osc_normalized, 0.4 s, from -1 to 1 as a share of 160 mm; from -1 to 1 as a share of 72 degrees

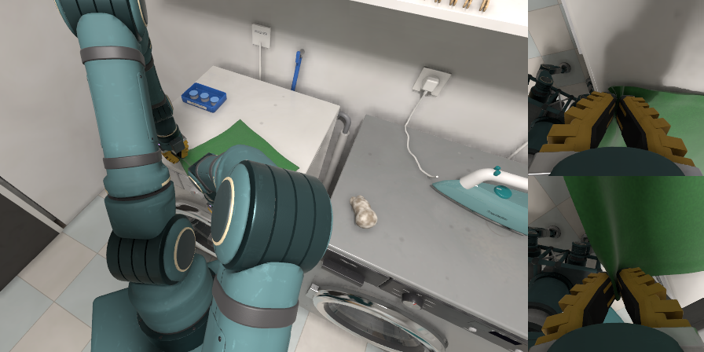R 204 333 36, 13 6 -99, 90 42 15, 2. L 97 567 37, 4 1 -100, 91 42 4, 2. Camera 179 -33 687, 19 55 -81, 95 -31 1

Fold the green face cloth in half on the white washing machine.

[-0.017, -0.002, 0.006, -0.002, 0.003, 0.000, 0.95, -0.019, -0.003, -0.001, 0.001, 0.000, 0.006, 0.96]
